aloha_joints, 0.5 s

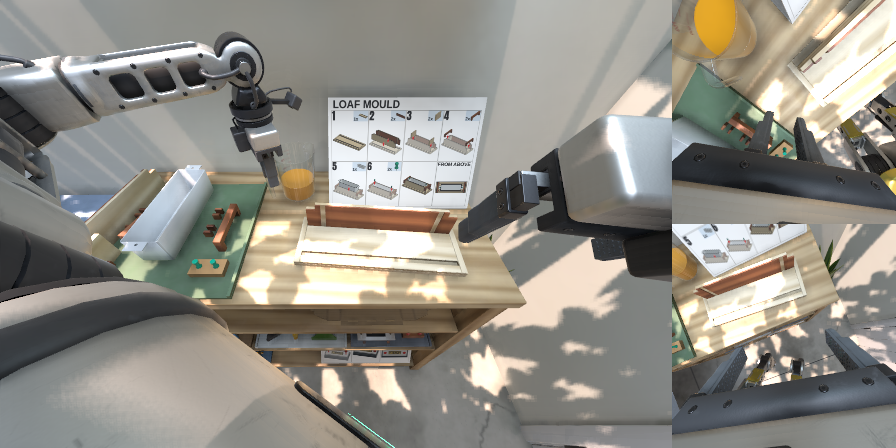R joints -38 147 77 133 -70 68 -104, 313 -58 318, 38 14 -91, 35 -94 0, 110. L joints 102 77 -97 111 -86 93 3, 387 366 187, 1 0 -100, -51 -86 -1, 30. Torso joints 459. Base. Head 30 48. Camera 108 39 481, 58 34 -74, 50 -87 0
[1.783, 1.348, -1.700, 1.935, -1.506, 1.617, 0.047, 0.27, -0.655, 2.563, 1.336, 2.318, -1.215, 1.192, -1.820, 1.00, 0.459, 0.000, 0.000, 0.000, 0.525, 0.838]

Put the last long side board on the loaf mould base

[1.788, 1.670, -1.630, 1.904, -1.547, 1.723, -0.011, 0.27, -0.655, 2.564, 1.335, 2.317, -1.215, 1.193, -1.820, 1.00, 0.459, 0.000, 0.000, 0.000, 0.525, 0.838]
